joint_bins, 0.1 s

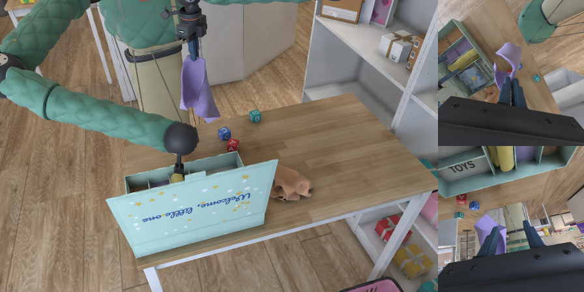R joints 83 37 -100 90 -52 100 62, 686 -149 240, -76 12 -64, -16 -99 0, 50. L joints 90 32 -84 134 94 -94 -42, 496 3 400, 0 0 -100, -59 81 0, 4. Torso joints 838. Base. Camera 1492 -335 962, -67 28 -68, 42 91 -4

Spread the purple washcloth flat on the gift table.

128 128 128 128 128 128 128 116 128 128 128 128 128 128 128 0 128 128 128 128
